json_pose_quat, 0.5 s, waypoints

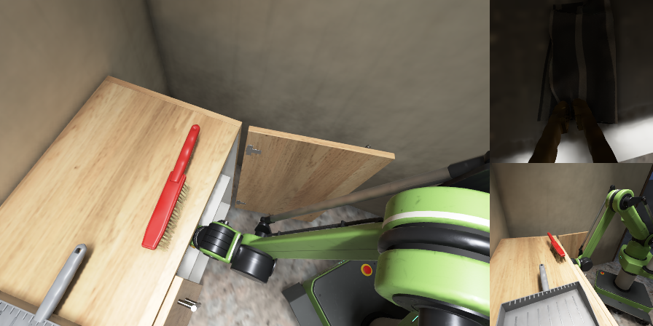R 634 537 472, 39 32 -86, 64 -77 0, 3. Camera 428 497 1384, 36 -26 -90, -43 -90 9
{"arm": {"position": [0.634, 0.537, 0.472], "rotation": [0.088, -0.908, -0.328, -0.245], "gripper": 0.003}}

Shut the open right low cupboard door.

{"arm": {"position": [0.629, 0.544, 0.471], "rotation": [0.088, -0.908, -0.328, -0.244], "gripper": 0.028}}
